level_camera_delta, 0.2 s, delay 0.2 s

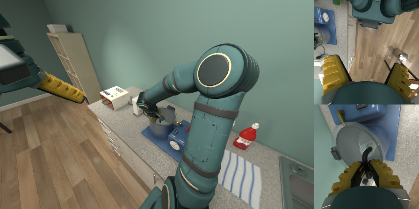R -7 450 486, 25 88 41, -57 47 -67, 10. L -212 131 142, 0 100 0, -65 0 -76, 87. Camera 676, 0 60 80, 100 0 0

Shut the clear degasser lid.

R500506498502500497498 L500500499500500500501
